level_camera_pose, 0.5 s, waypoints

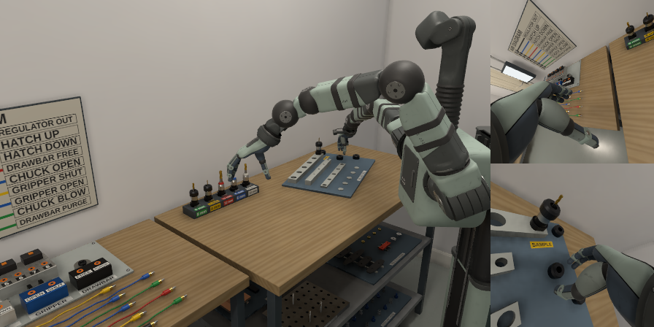R 463 659 1928, 0 100 -1, -7 1 100, 44, tips 12 11 105, 20 67 105, 5 68 105, -9 34 55. L 2 423 1044, 0 100 0, 99 0 -10, 81, tips 13 10 103, 18 -89 104, 3 -89 105, -11 -90 102. Base. Camera 1579, -1 35 94, 100 3 0
R616665732500600499493501600044t500500500i500500500m500500500r500500500 L500606511500600500599500490081t500500500i500500500m500500500r500500500 B500500500

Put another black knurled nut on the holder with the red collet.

R613671735500600500493500600044m500501500
